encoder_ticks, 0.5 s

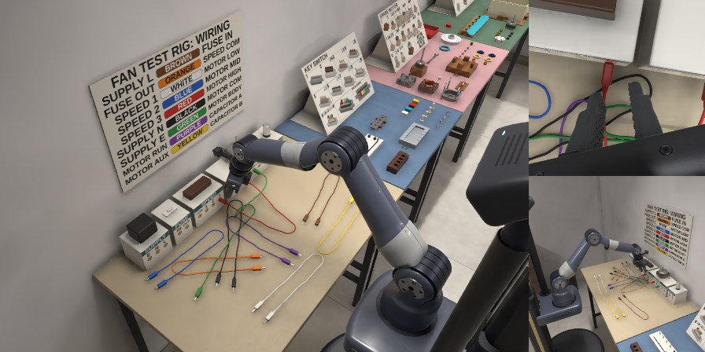R joints 2 51 60 5 49 -30, 702 -5 897, 34 5 -94, 42 -90 10, 26. Torso joints 448. Base. Camera -7 726 1906, 45 -58 -68, -79 -61 0
2067,2627,2732,2101,2610,1706,26,448,0,0,2048

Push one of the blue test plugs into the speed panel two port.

1917,2648,2704,2092,2597,1589,26,448,0,0,2048
